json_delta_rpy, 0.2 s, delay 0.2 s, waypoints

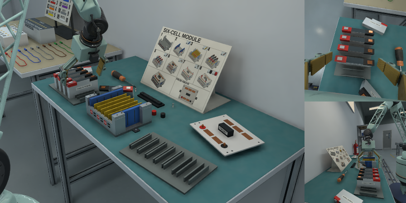R 584 -546 88, 50 1 -87, 3 -100 0, 166. Camera -680 3 668, 71 -53 -46, -60 -80 0

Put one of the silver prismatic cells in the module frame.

{"arm": {"position": {"x": 0.5, "y": 0.2, "z": 0.1}, "rotation": {"roll": -0.2, "pitch": 0.0, "yaw": -0.1}, "grip": 0.74}}
